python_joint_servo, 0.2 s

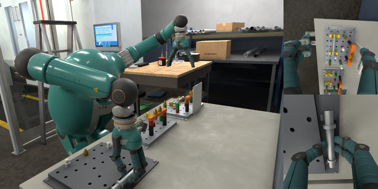R joints 119 74 -107 72 112 -75 18, 591 -391 25, 0 -1 -100, 100 -1 0, 11, tips 0 -15 145, 12 14 147, -12 14 147. L joints 137 97 -86 109 -63 104 43, 417 333 226, 0 0 -100, 100 -1 0, 126, tips 0 75 145, 12 -74 147, -12 -74 147. Torso joints 407. Base. Camera 908 -757 390, -56 78 -27, 82 57 -4
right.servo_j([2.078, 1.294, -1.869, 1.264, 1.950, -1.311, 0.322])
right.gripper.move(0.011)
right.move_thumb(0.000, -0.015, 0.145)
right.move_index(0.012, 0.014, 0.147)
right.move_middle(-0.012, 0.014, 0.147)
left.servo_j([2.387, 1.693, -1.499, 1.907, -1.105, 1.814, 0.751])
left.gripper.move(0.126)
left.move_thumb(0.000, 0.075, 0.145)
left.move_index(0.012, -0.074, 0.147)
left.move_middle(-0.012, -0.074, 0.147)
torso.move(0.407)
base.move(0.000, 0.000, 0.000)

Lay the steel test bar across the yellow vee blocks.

right.servo_j([2.099, 1.302, -1.859, 1.266, 1.949, -1.341, 0.324])
right.gripper.move(0.000)
right.move_thumb(0.000, -0.004, 0.141)
right.move_index(0.012, 0.005, 0.144)
right.move_middle(-0.012, 0.004, 0.144)
left.servo_j([2.387, 1.694, -1.499, 1.908, -1.105, 1.814, 0.751])
